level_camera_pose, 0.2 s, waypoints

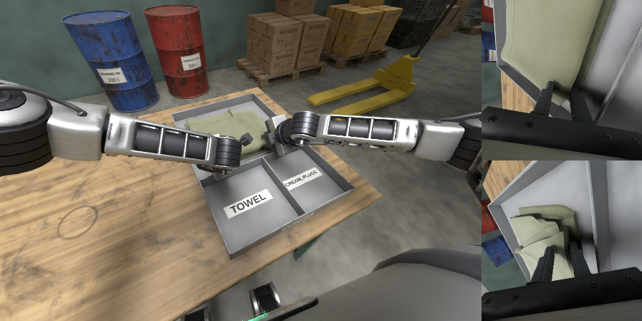R 89 421 460, -29 75 60, 32 66 -68, 28. L -90 422 376, -29 75 60, 32 66 -68, 28. Base. Head -17 49. Camera 468, 0 75 66, 100 0 0
R522605365471575560532566432028 L477605344471575560532566432028 B500500500 E500500

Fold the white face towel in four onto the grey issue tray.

R522605365471575560533566433031 L477605344471575560532566433031
